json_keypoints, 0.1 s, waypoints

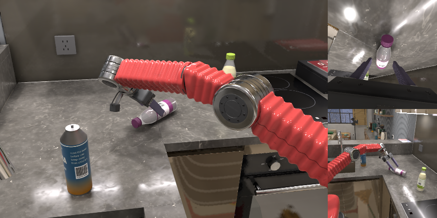R 735 396 946, 53 -47 -70, 75 64 14, 79. Camera -326 540 1479, 88 -16 -45, -17 -99 1
{"arm": {"points": [670.7, 452.6, 1030.5, 697.3, 364.2, 939.3, 771.9, 428.1, 952.9]}}

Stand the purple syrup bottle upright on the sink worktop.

{"arm": {"points": [688.3, 436.4, 1007.2, 714.3, 347.8, 915.9, 789.4, 411.2, 929.7]}}
